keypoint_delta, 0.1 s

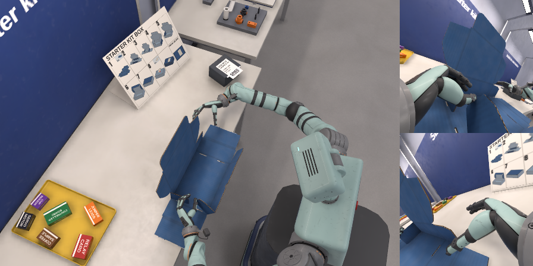R 27 1263 820, -28 28 -92, -96 -5 28, 81, tips 13 -11 103, 18 89 104, 3 90 105. L -29 1266 455, 38 19 91, 87 26 -42, 16, tips 12 -25 104, 17 -53 106, 3 -54 105. Base. Camera 2137, 0 86 51, 100 0 0

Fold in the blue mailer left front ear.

R460520506487483494490489505t500500500i500500500m500500500 L498508501506499497498499501t500500500i500500500m498501500 B500500500
